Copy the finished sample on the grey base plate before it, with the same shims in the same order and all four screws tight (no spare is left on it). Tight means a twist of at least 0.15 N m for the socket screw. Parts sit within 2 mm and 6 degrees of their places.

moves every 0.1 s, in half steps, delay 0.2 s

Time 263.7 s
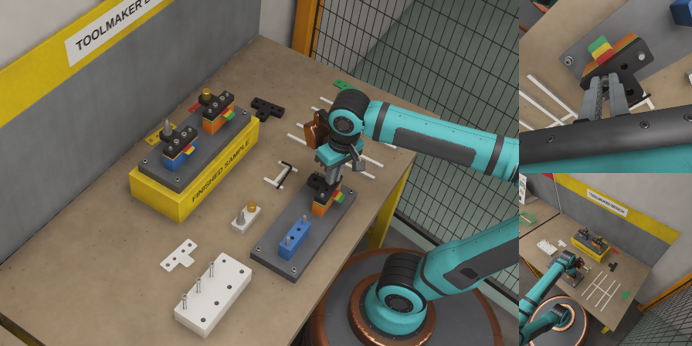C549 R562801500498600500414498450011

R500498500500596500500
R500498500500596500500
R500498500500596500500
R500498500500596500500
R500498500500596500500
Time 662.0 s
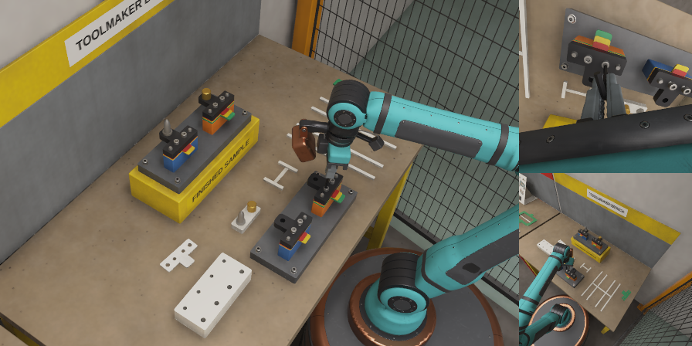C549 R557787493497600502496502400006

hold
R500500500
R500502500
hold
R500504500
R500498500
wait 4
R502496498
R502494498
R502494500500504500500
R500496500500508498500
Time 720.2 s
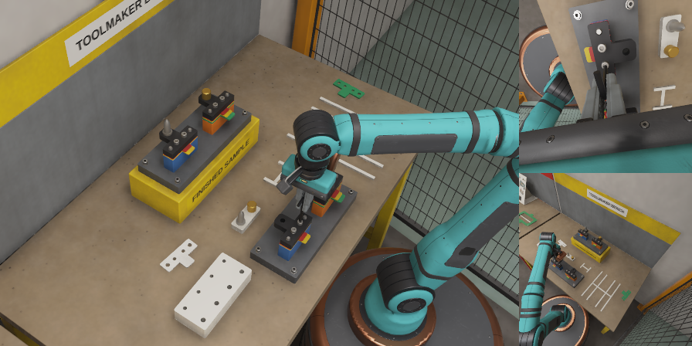C549 R540786467500600501409500541006

R502498500500368500500
R504498499500368502500
R503498499500368500500
R502498497500368500500
R501498499500370500500
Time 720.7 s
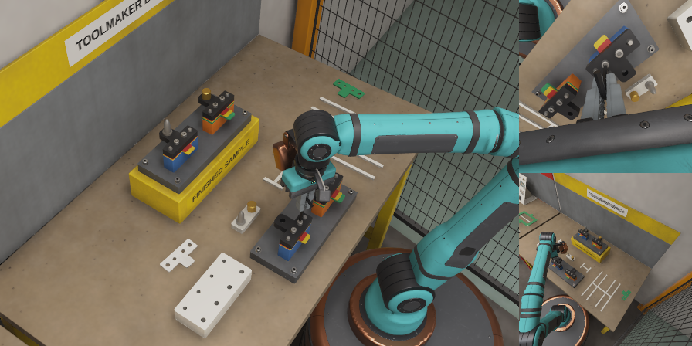C549 R540786467499600501417500444006

R502498499500370500500
R502498499500368500500
R502498500500368500500
R502500502498368500500
R501500502498368500500
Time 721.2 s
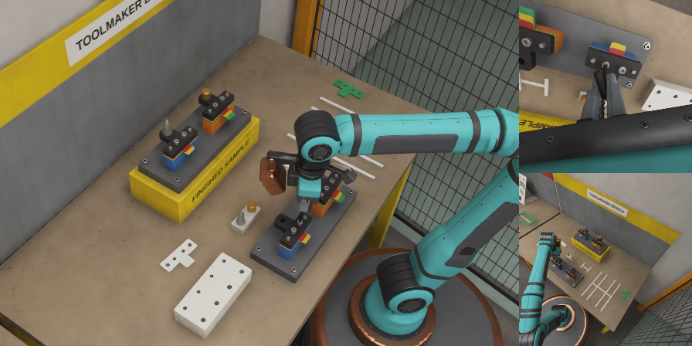C549 R540786467499600500503500400006

R503500499500368500500
R501498498500368500500
R502498499500368500500
R502498499500370500500
R501498497500370500500
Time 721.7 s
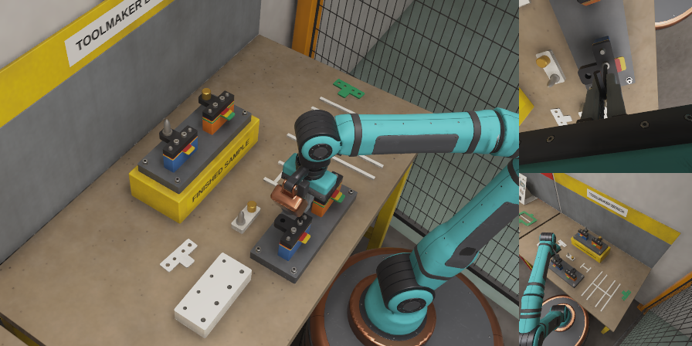C549 R540786467500600499587500451006

R500498500500368500500
R500498500500368500500
R502498501502376501500
R503498499505414503500
R504498498506456505500
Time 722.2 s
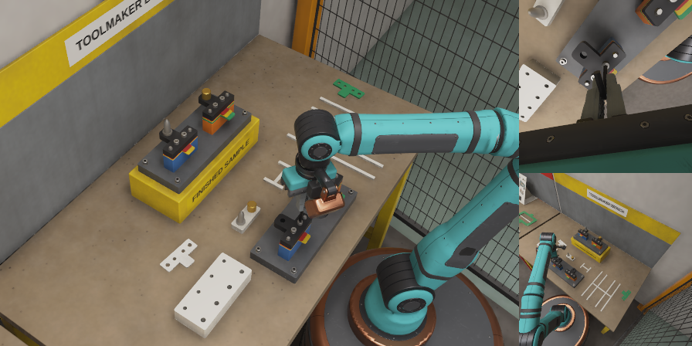C549 R540786467500600499588500548006

R501498499
R502498499503496503500
hold
hold
hold
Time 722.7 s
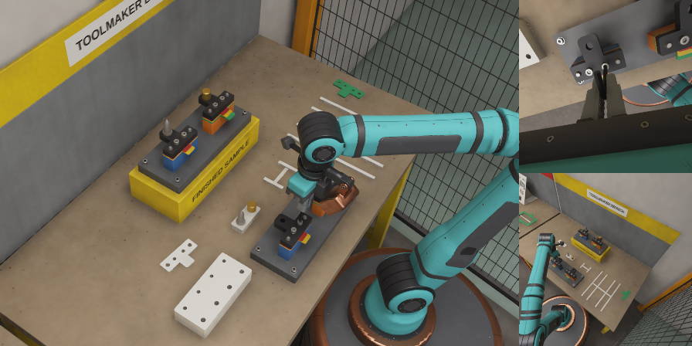C549 R540786467498600502563500577006

R502500499
R503502497
R502502496
hold
R500502497
hold
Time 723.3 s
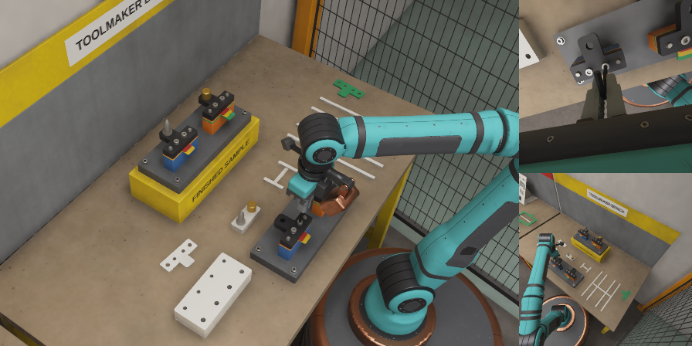C549 R540786466498600502563500578006

R500502500
R502498499
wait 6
R501500502
hold
R501502502
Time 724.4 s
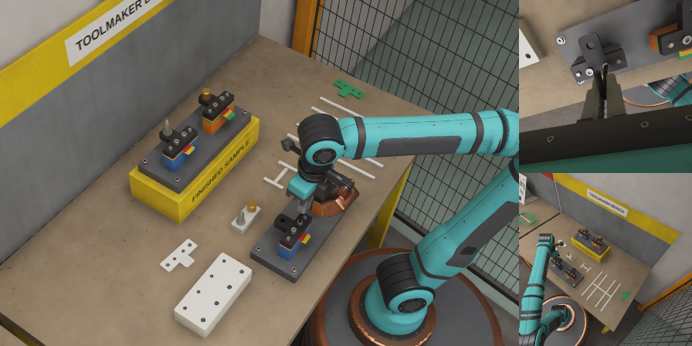C549 R540787466498600502563500578006

hold
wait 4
R503500500
hold
hold
R502500499
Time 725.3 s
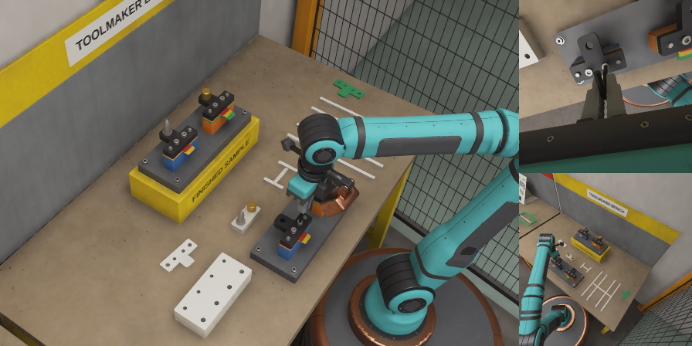C549 R540787466498600502563500578006

hold
R502502499
hold
hold
R502500499
R502502499
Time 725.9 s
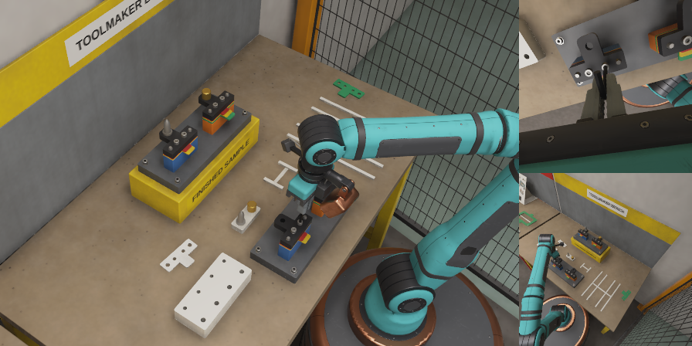C549 R540788466498600502563500578006

hold
hold
R503502500
hold
hold
hold
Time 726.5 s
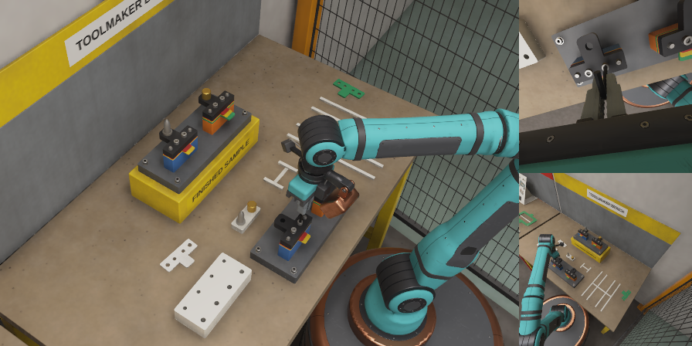C549 R540788466497600502563500578006

hold
R500502500500500497500
R500502500499500496500
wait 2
R500502500499500498500
R500502500497500497500
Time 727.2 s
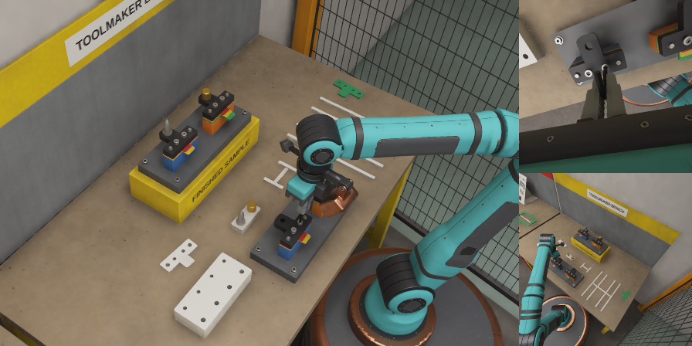C549 R540788467499600501563500578006

hold
R500502500500500497500
hold
R502500499
hold
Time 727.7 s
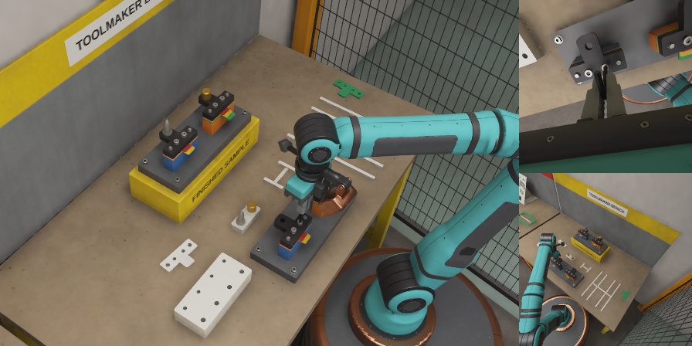C549 R540788467501600500563499578006

hold
R502500499500510500500
R502502499500538500500
R502500499500566500500
R501500499500584500500
R500500500500588500500
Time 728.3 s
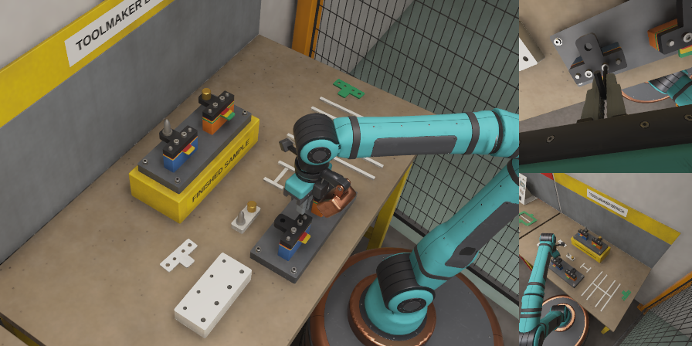C549 R540788467501600500569499573006

R502500501499590502500
R503500499501592503500
R502500499501592502500
R502500498502590500500
R502500500500590500500
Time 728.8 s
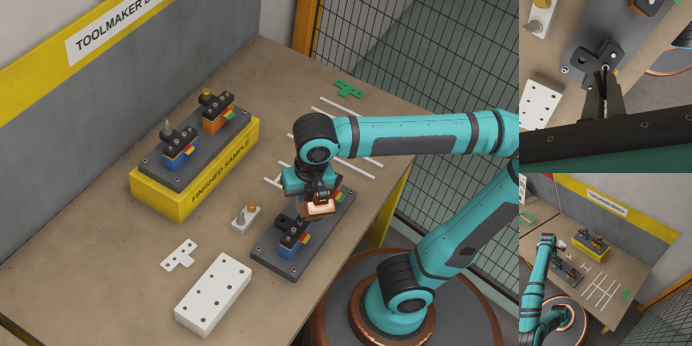C549 R540788467501600500599499515006

R500500500500590500500
R502500499501590502500
R502500499501590502500
R502500499501590502500
R500500500500590500500
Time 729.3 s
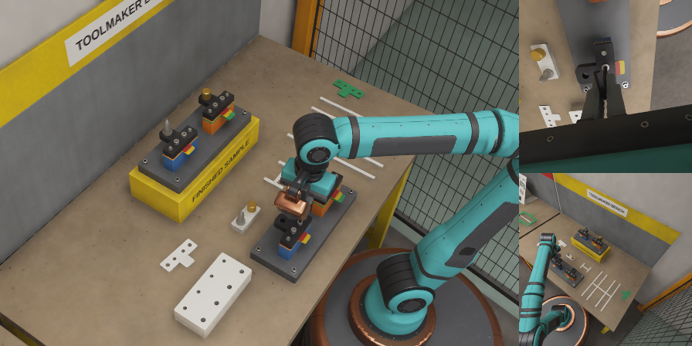C549 R540788467501600500585499447006

R500500500500590500500
R501500498502590501500
R503500499501590503500
R503500499501590503500
R502500500500590502500
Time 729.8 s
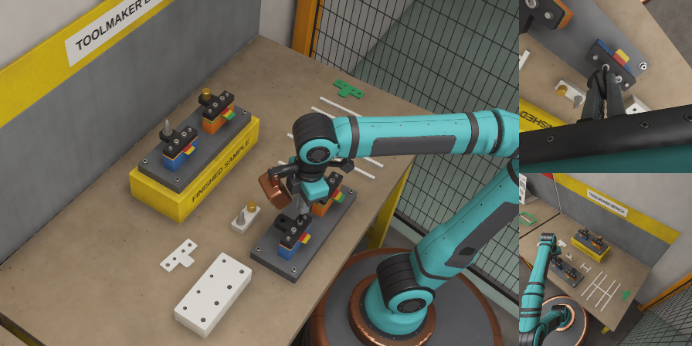C549 R540788467500600500531499405006

R502500500500590500500
R502500500500592500500
R500500500502592500500
R500500500502590499500
R500500500502590499500
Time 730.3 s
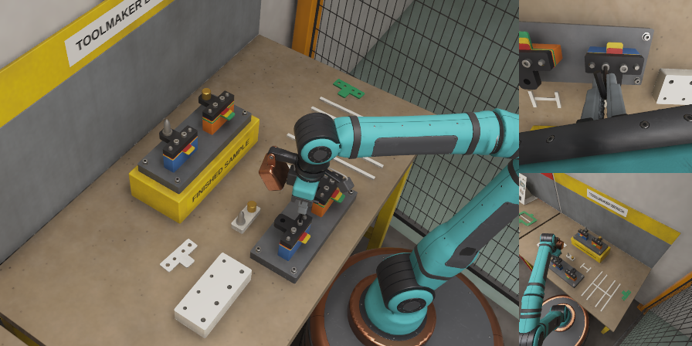C549 R540788467499600500463499407006

R502500499501590502500
R503500500501590501500
R503500500502590501500
R500500500501590498500
R500500500501590498500
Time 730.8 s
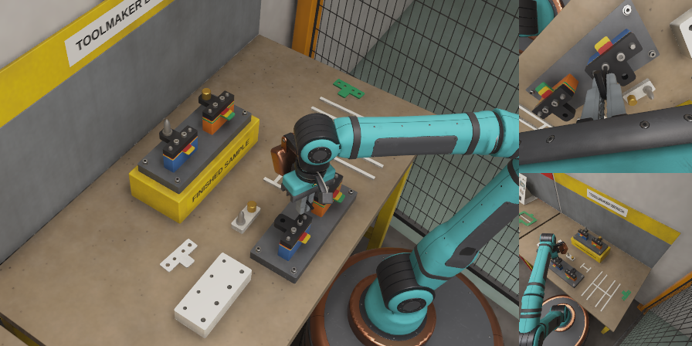C549 R540788467499600500412499453006

R502500500500590500500
R502500500502590500500
R502500500502590500500
R502500500500590500500
R502500499500590500500
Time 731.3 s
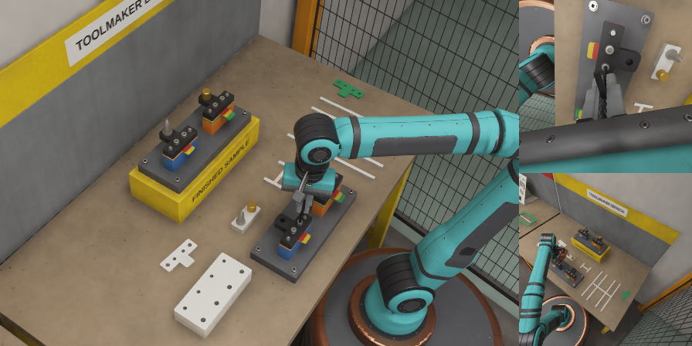C549 R540788467499600501402499521006

R503500501500590500500
R502500499502590499500
R501500499501590499500
R503500500500576500500
R502500501500548500500
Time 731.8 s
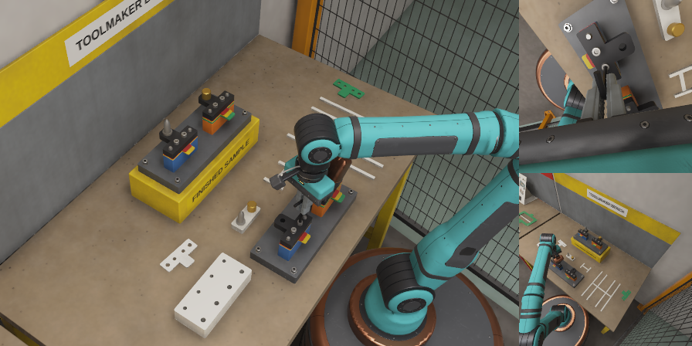C549 R540788467500600501439499579006

hold
hold
hold
hold
R501496498
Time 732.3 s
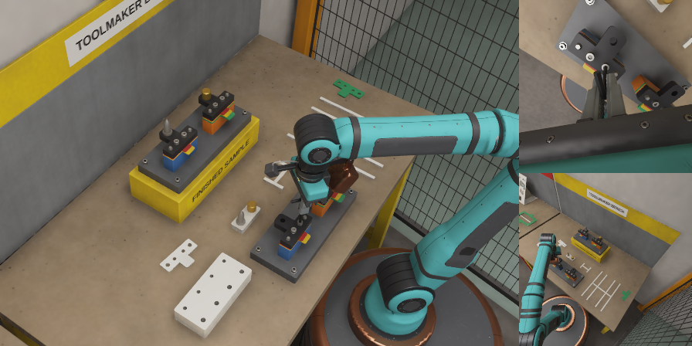C549 R540788467500600501470499595006

R503494499
R503492499
R502488501
R502488501
R502488501498492499500
R502492501498454499500
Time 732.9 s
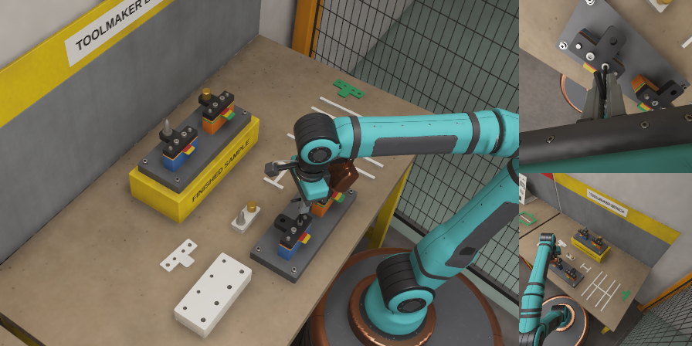C549 R540787467500600501469499595006

R503496499500412500500
R503498499500382500500
R503498499500372500500
R503498500500370500500
R502498499500370500500
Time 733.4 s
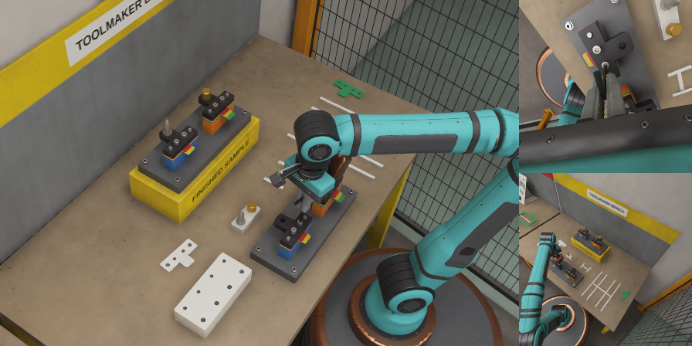C549 R540786467500600501425500566006

R501498497500370500500
R502498498500368500500
R502498498500368502500
R500498498500368502500
R500498500500368500500
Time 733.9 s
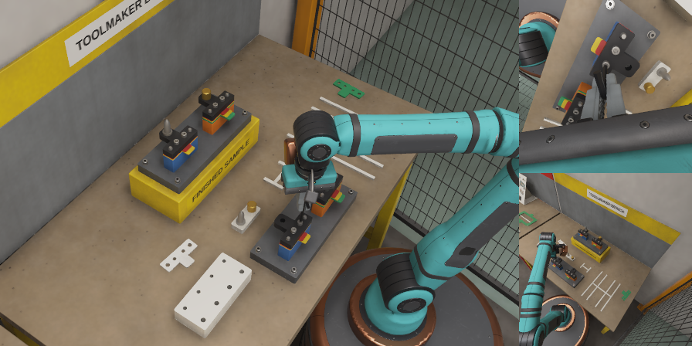C549 R540786467500600501404501472006

R500500500500368500500
R503500500500368500500
R504500500498370501500
R504498499500370500500
R502496500500368498500
